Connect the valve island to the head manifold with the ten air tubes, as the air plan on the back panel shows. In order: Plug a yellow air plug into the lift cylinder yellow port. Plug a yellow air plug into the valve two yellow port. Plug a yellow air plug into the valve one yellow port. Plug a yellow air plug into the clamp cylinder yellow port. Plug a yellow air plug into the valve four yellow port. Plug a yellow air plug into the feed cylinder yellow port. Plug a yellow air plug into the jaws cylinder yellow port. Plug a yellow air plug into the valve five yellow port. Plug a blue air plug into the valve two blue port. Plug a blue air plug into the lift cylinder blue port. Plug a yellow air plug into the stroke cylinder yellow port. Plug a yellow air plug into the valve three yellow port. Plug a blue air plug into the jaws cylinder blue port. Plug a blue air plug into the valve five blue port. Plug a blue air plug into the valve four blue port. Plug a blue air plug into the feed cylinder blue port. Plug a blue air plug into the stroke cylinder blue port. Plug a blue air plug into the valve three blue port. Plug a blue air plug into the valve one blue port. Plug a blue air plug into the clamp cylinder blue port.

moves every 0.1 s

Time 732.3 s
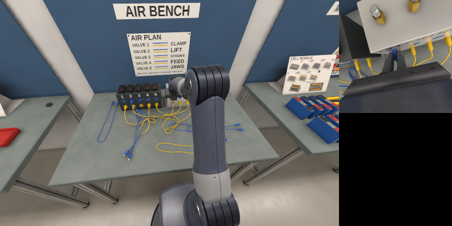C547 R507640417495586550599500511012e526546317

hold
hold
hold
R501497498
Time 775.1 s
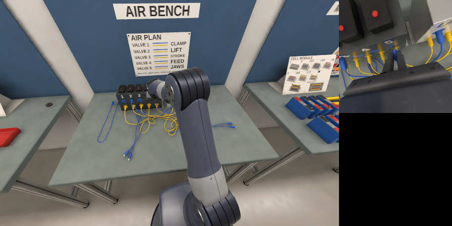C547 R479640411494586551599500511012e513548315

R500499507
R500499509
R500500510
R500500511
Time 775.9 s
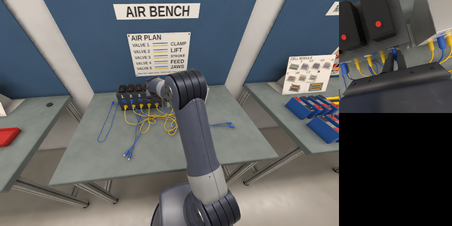C547 R479640415494587549599500511012e512550319

R500500504
R501500501
R501500500
hold
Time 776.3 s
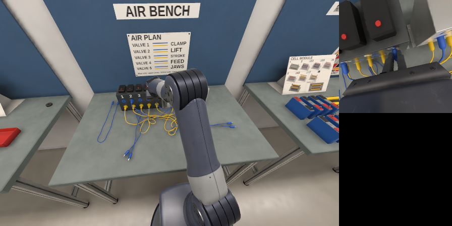C547 R479640414494586550599500511012e513549318

R501499500500500500500
hold
hold
R501500500501500500513
hold
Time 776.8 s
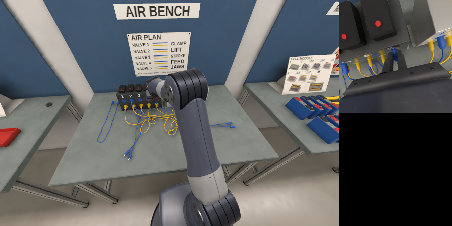C547 R479640414494586551599500512018e513549317

hold
hold
R501498498
R501492494
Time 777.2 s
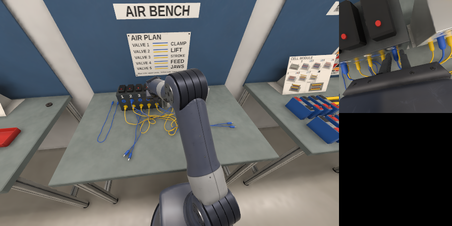C547 R479640413494586551599500512025e513549317

R501486488500498500500
R498482474500489500500
R495482462500479500500
R492489457500472500500
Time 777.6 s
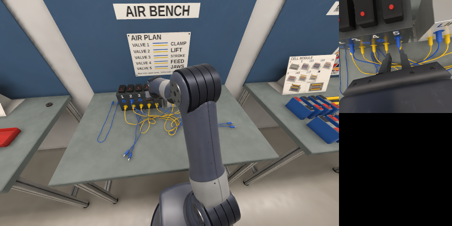C547 R478634404486586549596500527025e516542309

R489498458499468500500
R488504463499467500500
R489506466500468501500
R489508466500466501500
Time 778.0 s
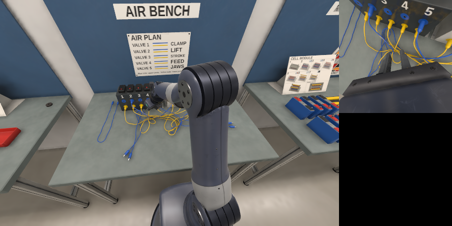C547 R472635385463586535569500573025e520537302

R488508466500463500500
R487509466499461500500
R488509465499461500500
R488508466500461500500
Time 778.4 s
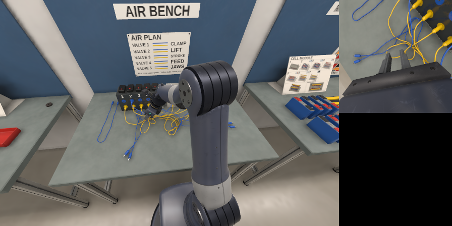C547 R467639370451587509519500598025e521538303

R488508466500460500500
R488509466500460500500
R488509466500460500500
R488509465499460500500
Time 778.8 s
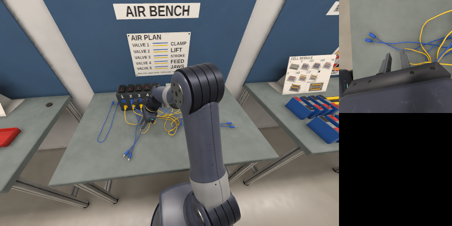C547 R461643356455587480460500592025e517541307

R487509464499460500500
R486509461500460500500
R486509460500462500500
R486509460500464501500
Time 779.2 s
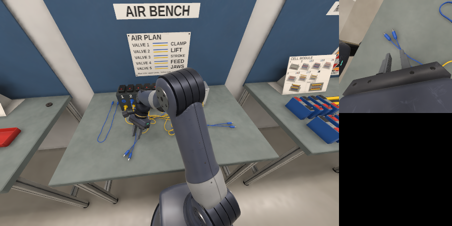C547 R455647339474587458415501553025e508545309

R487510462500468500500
R489508467500475500500
R490506472499481500500
R494504480500488500500
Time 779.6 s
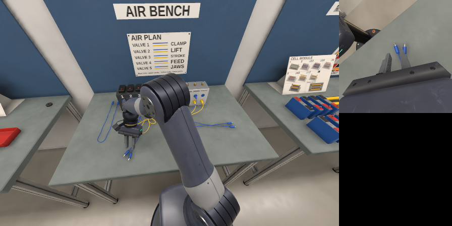C547 R450651326490587451402501521025e500547307

R496503485500492500500
R498501492500496501500
R499500496500498501500
hold
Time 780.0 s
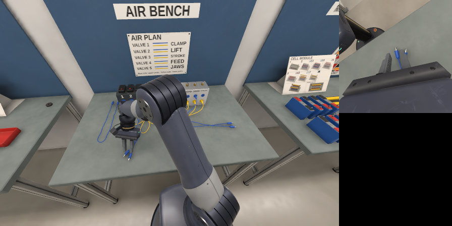C547 R449652323493587451401500515025e498548305

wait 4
R502499500
hold
hold
hold
R500502494500500500488
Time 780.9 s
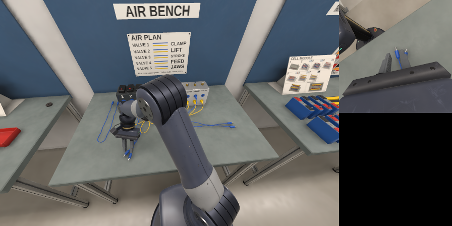C547 R449652323493587451401500515025e498548305

R499505488
R498510482501501500500
R498515479
R499518484501501500500
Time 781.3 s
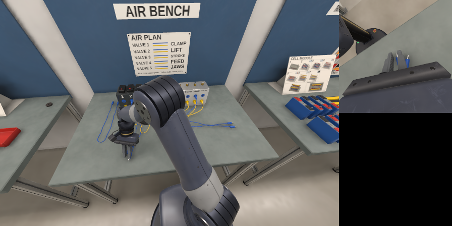C547 R448655318493587452401500516013e496547303

R500518491
R501514497
R501511499
R501506500
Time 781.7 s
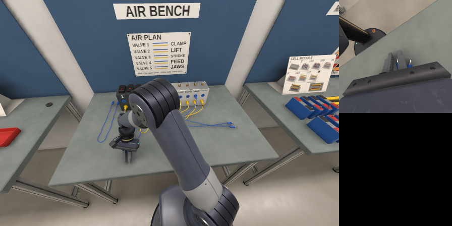C547 R448663314492587452401501516013e493550304

R501502500
R501500500
R501500500500500500486
hold
